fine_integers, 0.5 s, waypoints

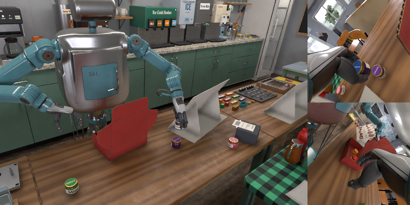R 317 -231 158, 16 11 -98, 17 98 13, 63, tips 15 8 125, 21 85 126, 4 86 126. L 514 266 133, 11 8 -99, -95 30 -8, 42, tips 15 -18 124, 21 -75 125, 4 -74 125. Base. Camera 1212 -382 706, -74 51 -44, 55 83 4
31718,-23140,15782,2763,29688,1819,6318,1543,754,12469,2137,8542,12565,416,8601,12565,51374,26578,13285,-17835,24243,19,4204,1545,-1782,12422,2081,-7546,12506,377,-7426,12510,0,0,0

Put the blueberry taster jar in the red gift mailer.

31718,-23143,15789,2763,29686,1799,6314,1530,786,12469,2133,8561,12565,420,8619,12568,41589,25962,12614,-13876,26797,-291,2737,1646,-4683,11622,2034,-5500,12003,432,-6432,12257,2,0,0
